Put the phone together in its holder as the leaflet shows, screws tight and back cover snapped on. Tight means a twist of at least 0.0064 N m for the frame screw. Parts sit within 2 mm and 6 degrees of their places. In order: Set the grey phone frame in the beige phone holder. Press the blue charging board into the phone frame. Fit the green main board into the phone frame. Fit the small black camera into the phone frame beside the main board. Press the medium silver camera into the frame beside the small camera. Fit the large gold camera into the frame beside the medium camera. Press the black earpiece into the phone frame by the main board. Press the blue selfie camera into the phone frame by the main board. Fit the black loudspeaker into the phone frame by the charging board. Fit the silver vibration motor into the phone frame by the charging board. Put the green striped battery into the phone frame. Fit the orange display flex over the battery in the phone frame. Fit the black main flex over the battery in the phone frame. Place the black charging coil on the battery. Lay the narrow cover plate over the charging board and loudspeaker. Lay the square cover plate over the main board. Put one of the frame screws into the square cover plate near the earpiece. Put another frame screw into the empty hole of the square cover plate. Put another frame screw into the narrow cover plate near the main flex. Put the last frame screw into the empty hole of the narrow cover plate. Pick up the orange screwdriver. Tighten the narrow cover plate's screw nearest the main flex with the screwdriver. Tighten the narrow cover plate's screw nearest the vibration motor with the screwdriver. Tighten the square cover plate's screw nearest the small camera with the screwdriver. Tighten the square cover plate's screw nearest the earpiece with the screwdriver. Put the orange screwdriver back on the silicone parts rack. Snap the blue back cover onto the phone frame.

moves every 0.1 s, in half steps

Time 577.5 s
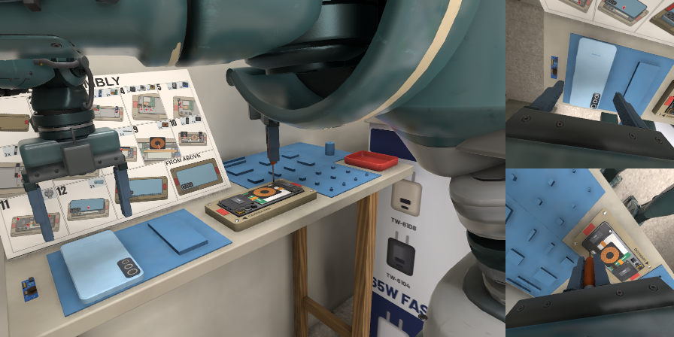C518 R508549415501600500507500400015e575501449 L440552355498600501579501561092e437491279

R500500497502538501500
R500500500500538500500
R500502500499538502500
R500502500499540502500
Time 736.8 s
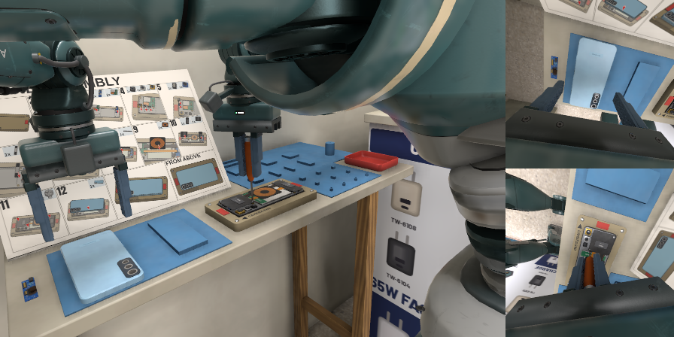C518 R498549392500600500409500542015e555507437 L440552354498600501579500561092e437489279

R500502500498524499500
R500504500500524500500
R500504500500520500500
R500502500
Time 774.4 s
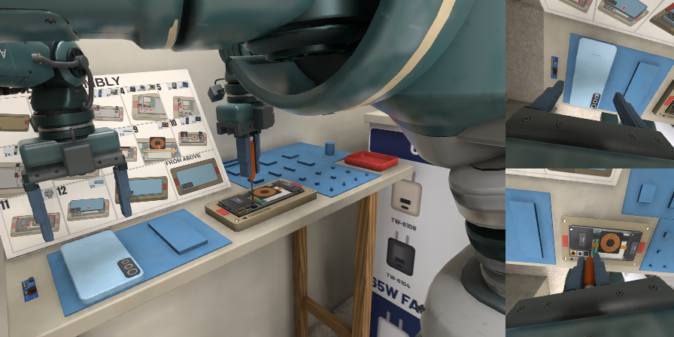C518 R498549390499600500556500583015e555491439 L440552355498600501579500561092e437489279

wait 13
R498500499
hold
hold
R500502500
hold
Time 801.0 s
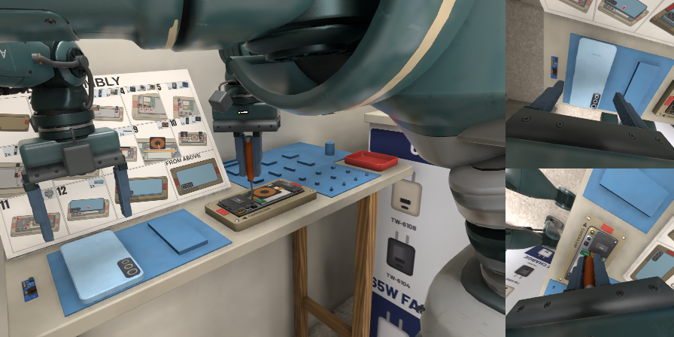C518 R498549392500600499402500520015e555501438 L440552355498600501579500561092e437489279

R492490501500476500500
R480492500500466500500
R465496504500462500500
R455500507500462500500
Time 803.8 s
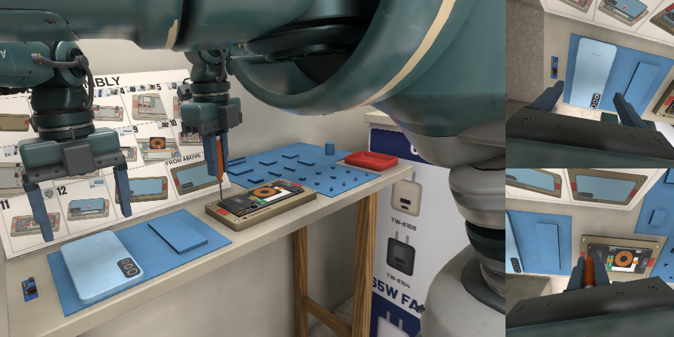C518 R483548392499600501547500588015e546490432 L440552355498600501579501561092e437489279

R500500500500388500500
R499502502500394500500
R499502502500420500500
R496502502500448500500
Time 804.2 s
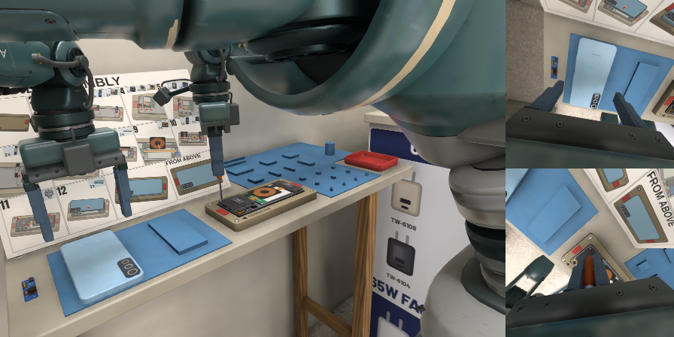C518 R483548392499600500481500598015e546490432 L440552355498600501579500561092e437489279

R496502502500468500500
R498502499500480500500
R501502498500488500500
hold
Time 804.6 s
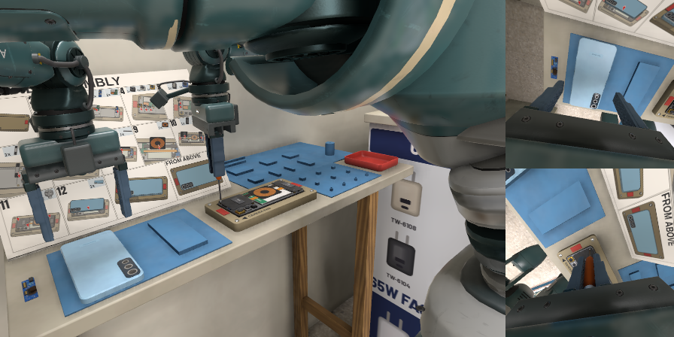C518 R483548393499600500459500591015e546490432 L440552355498600501579500561092e437489279

hold
hold
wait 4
R499502502
hold
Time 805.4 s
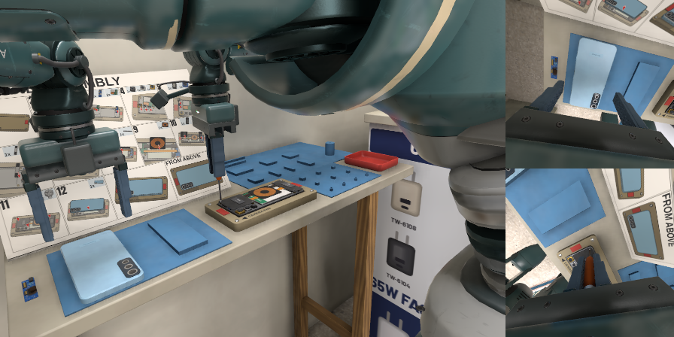C518 R483548393499600500459500591015e546490432 L440552355498600501579500561092e437489279

hold
R498500499500506500500
R498500499500516500500
R500502500500524500500
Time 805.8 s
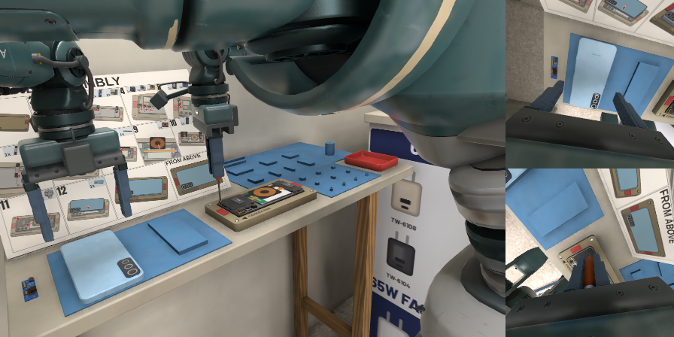C518 R483549393499600500464500593015e546490432 L440552355498600501579500561092e437489279

R500502500500526500500
R501502498500528500500
R501502498500528500500
R503502500500526500500
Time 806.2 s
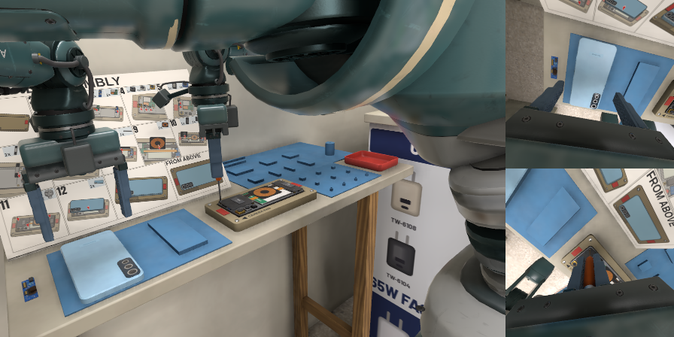C518 R483549392499600500486500599015e546490432 L440552355498600501579500561092e437489279

R502502501500526500500
R500500503498526499500
R500500503498526499500
R500500503500528500500
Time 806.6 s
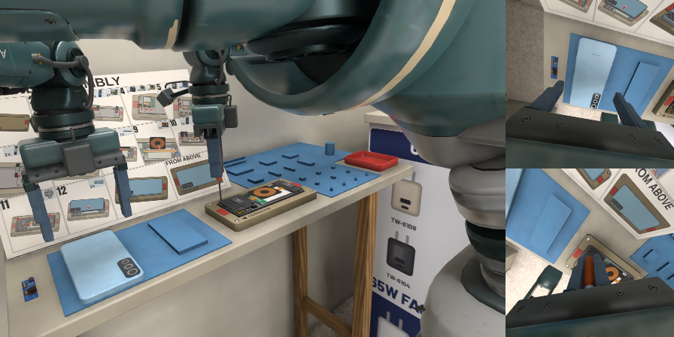C518 R483549393499600499505501600015e546491432 L440552355499600501579500561092e437489279

R499502502503528500500
R496500502501526498500
R496500502500526500500
R500502500500526503500
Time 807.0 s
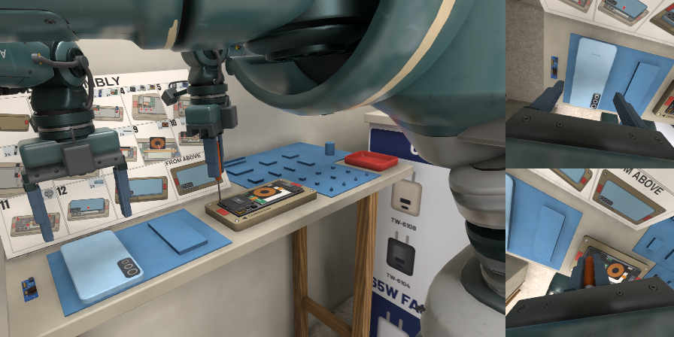C518 R482549393500600500522500597015e546491432 L440552355499600501579500561092e437489279

R501500498500526500500
R501502498500526500500
R501502498500526500500
R501500498500526500500
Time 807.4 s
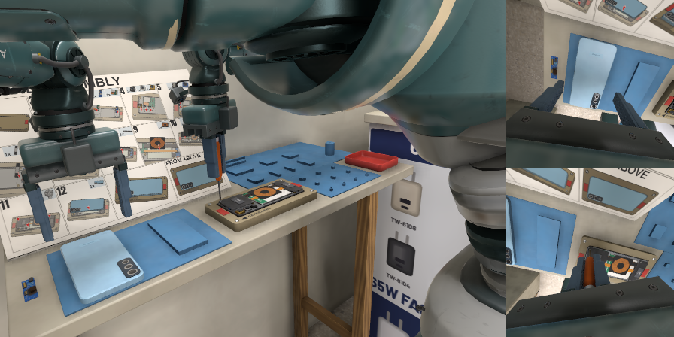C518 R482549392499600501543500590015e546491432 L440552355498600501579501561092e437489279

R502500501498528499500
R502500501498526499500
R502502501500526500500
R502502501500526500500
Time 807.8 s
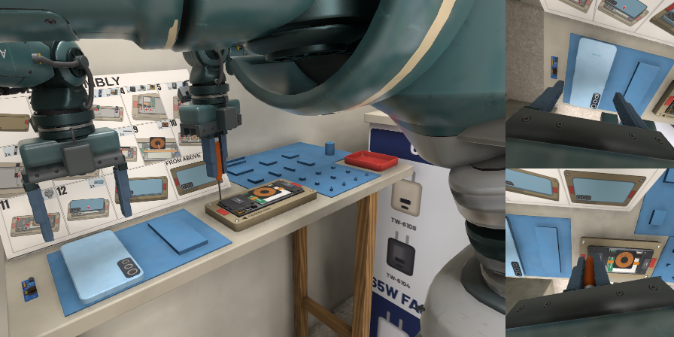C518 R482549392499600501560500580015e546491432 L440552355498600501579500561092e437489279

R502502501500526500500
R502502501500526500500
R500500500501528498500
R500500500501528498500
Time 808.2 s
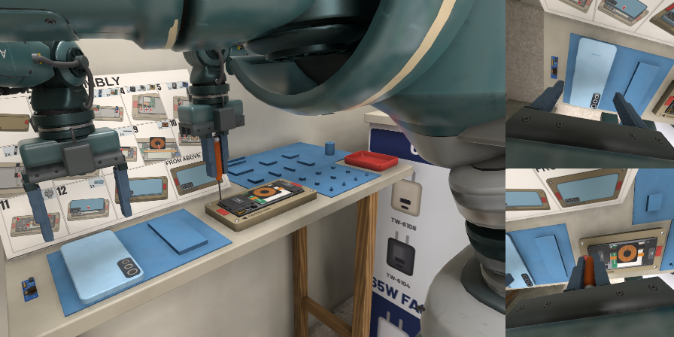C518 R482549392500600501575500566015e546491432 L440552355498600501579500561092e437489279

R500502500500526500500
R500500500500526500500
R500500500500526500500
R501502498500526500500
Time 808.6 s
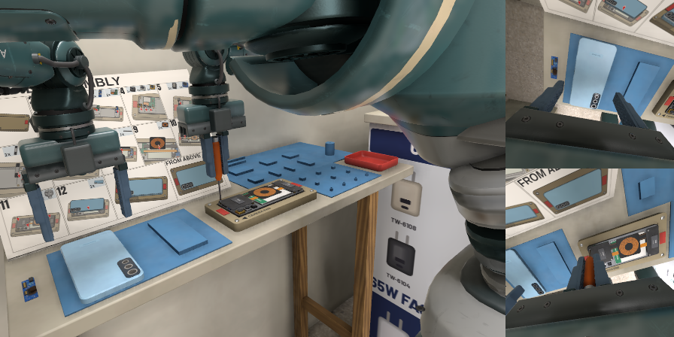C518 R482549392500600501585500552015e546491432 L440552355498600501579500561092e437489279

R501500498500526500500
R501500498500526500500
R502500501498526499500
R502500501498526499500
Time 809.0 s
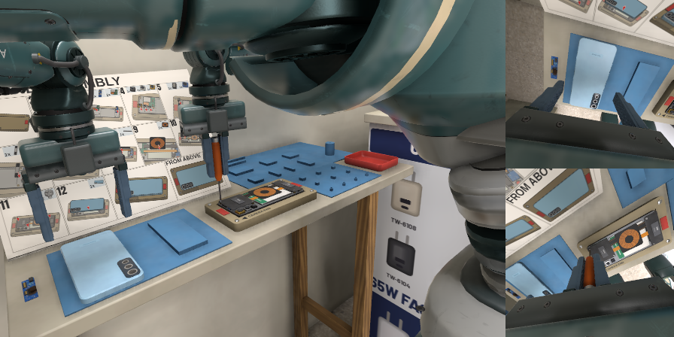C518 R481549392500600501594500533015e546491432 L440552355499600501579500561092e437489279

R502502501500528500500
R502502501500528500500
R502502501500526500500
R500502500501526498500
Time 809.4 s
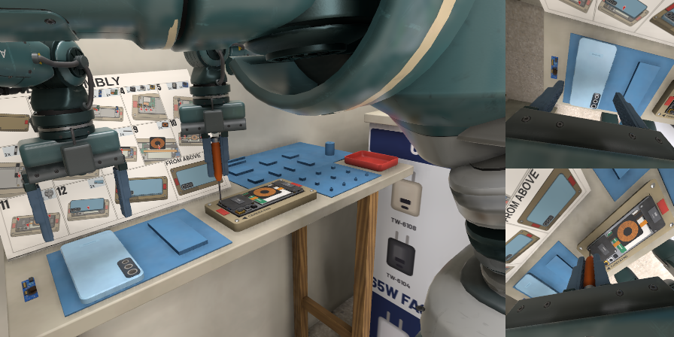C518 R481549393499600501599501513015e547491432 L440552355498600501579500561092e437489279

R499502502501526498500
R500502500500526500500
R500500500500526500500
R500500500500526500500
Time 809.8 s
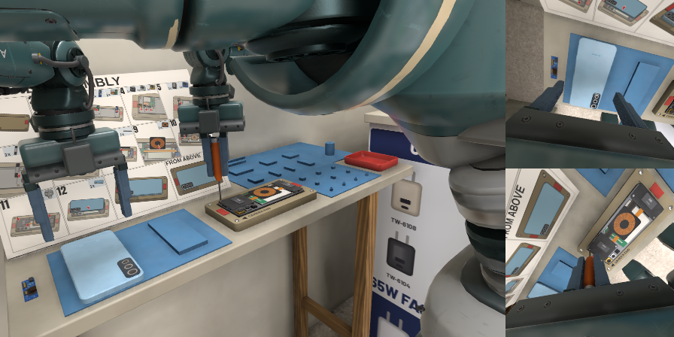C518 R481549393500600501600500494015e546491432 L440552355498600501579501561092e437489279

R500502500500528500500
R501500498500528500500
R501500498500526500500
R503500500500526500500
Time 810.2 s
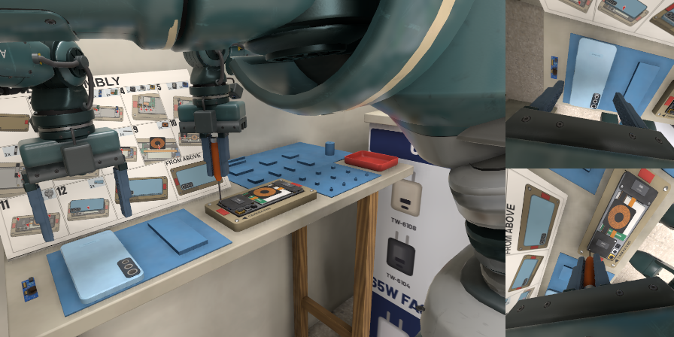C518 R481549393500600501597500474015e546492432 L440552355499600501579500561092e437489279

R503502500500526500500
R502502501498526499500
R502502501498526499500
R500500500501526498500
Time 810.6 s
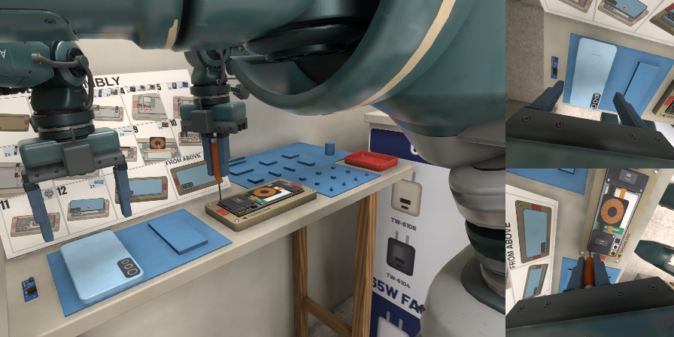C518 R481549393500600500590500455015e547492433 L440552355498600501579500561092e437489279

R500500500501526498500
R502502501500526500500
R500500500500526500500
R500500500500528500500
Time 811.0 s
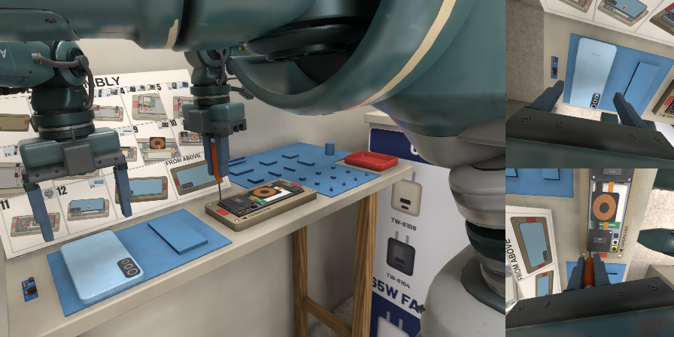C518 R481549393500600500579500439015e547492432 L440552355498600501579501561092e437489279

R498502499501526498500
R500500500500526500500
R501500498500526500500
R500502500500522500500
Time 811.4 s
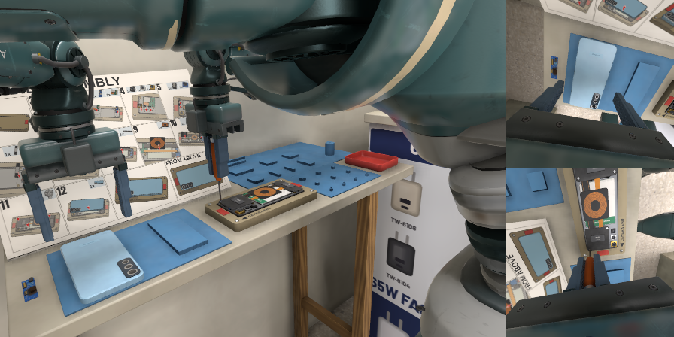C518 R481549393501600500566500425015e547492432 L440552355498600501579500561092e437489279

hold
R500500500
hold
hold
hold
hold
R500502500
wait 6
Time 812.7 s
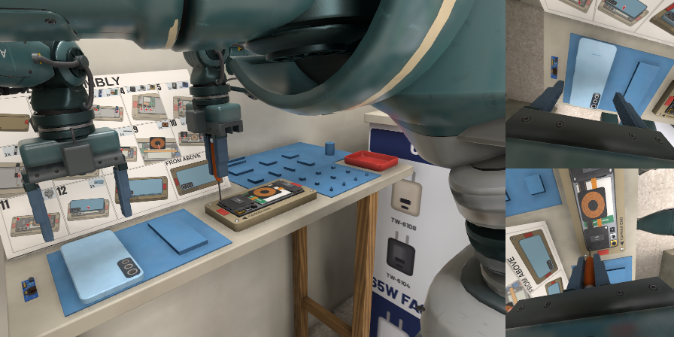C518 R481549393501600501564500423015e546492432 L440552355498600501579500561092e437489279

R500502500500506500500
R500504500500516500500
R500504500500522500500
R501502498500524500500
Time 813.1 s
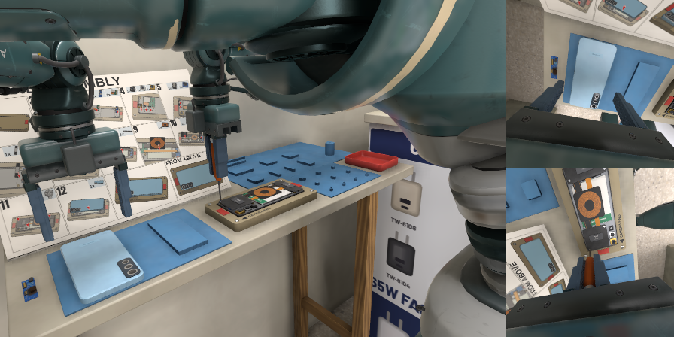C518 R481549394501600501556500417015e546492432 L440552354498600501579501561092e437489279

R501502498500524500500
R501504498500524500500
R501504498500524500500
R500502500498526499500
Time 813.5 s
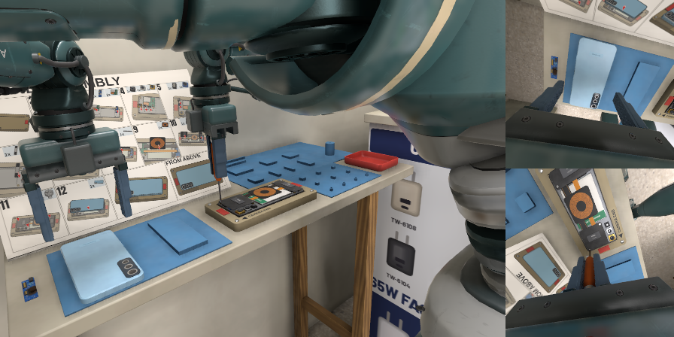C518 R481549394500600501541501409015e547492432 L440552355498600501579501561092e437489279

R500502500498526499500
R501504498500524500500
R500504500500524500500
R500502500500524500500
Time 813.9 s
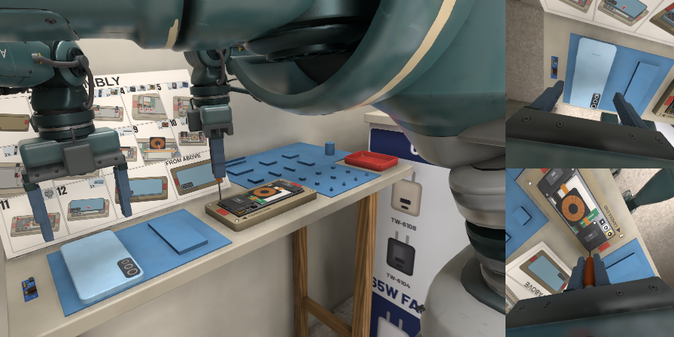C518 R481549394501600500524500403015e547492432 L440552354498600501579501561092e437489279

R501502498500526500500
R500502500500526500500
R501504498500524500500
R501504498500524500500
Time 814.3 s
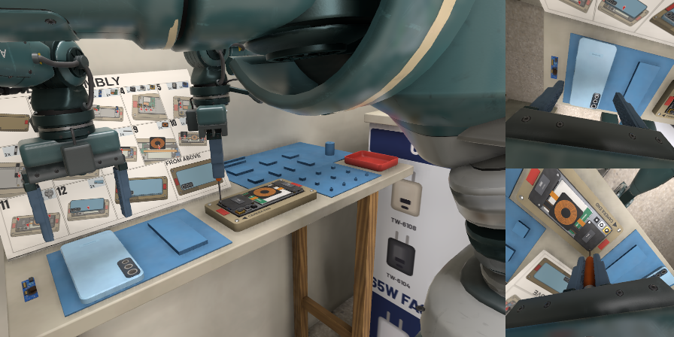C518 R481549394500600500506500400015e547493432 L440552355498600501579501561092e437489279

R500502500500524500500
R500502500498524499500
R500504500498524499500
R500502500500526500500
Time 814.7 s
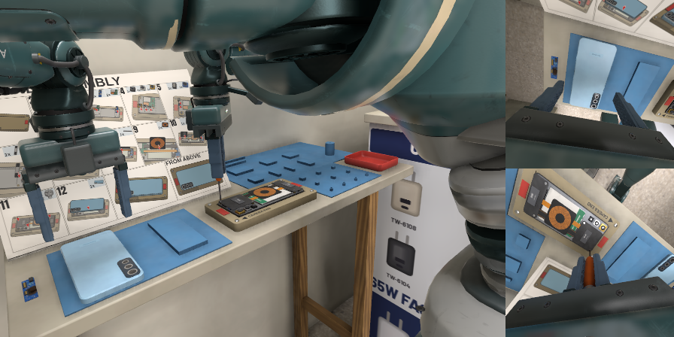C518 R481549394501600500488500401015e547493432 L440552355498600501579500561092e437489279

R500502500500526500500
R500504500500524500500
R500504500500524500500
R500502500500524500500
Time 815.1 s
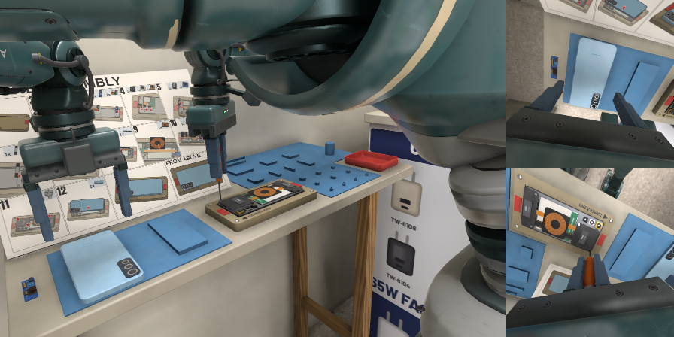C518 R482549394500600500471500404015e547493432 L440552354498600501579501561092e437489279

R500502500500526500500
R500502500500524500500
R500504500500524500500
R500504500500524500500
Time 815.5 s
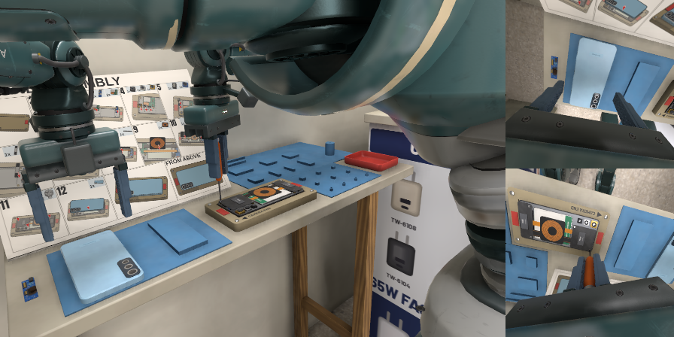C518 R482549394500600499454499411015e547493432 L440552355498600501579501561092e437489279

R498502499501526498500
R498502499501524498500
R500504500500524500500
R500504500499524502500
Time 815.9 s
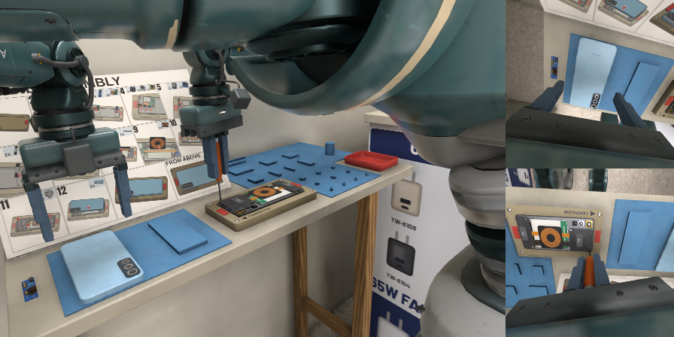C518 R482549394501600500439500421015e546493432 L440552354498600501579500561092e437489279

R500502500500524500500
R500502500500526500500
R500502500500526500500
R500504500500524500500
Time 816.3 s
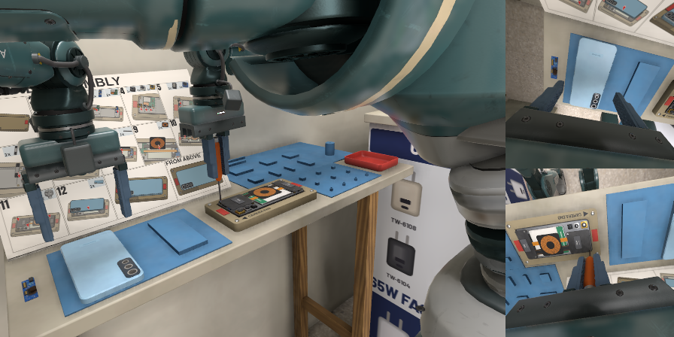C518 R482549394500600499425500434015e547494432 L440552354498600501579500561092e437489279

R500504500500524500500
R500502500500524500500
R500502500500524500500
R500504500500524500500
